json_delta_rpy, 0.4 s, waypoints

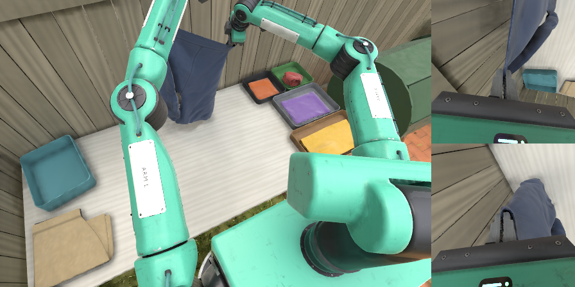R 834 -258 479, 43 0 -90, -85 35 -41, 3. L 835 11 626, 49 23 -84, -85 34 -40, 3. Base. Camera 90 186 1067, 47 -25 -85, -44 -90 2

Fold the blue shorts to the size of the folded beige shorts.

{"right": {"position": {"x": -25.8, "y": 2.9, "z": -31.2}, "rotation": {"roll": -1.0, "pitch": -0.1, "yaw": 1.4}, "grip": 0.01}, "left": {"position": {"x": -25.7, "y": 5.0, "z": -36.4}, "rotation": {"roll": -0.6, "pitch": -0.3, "yaw": 0.1}, "grip": 0.02}, "base": {"forward": 0.0, "left": 0.1, "turn_left": 0.0}}
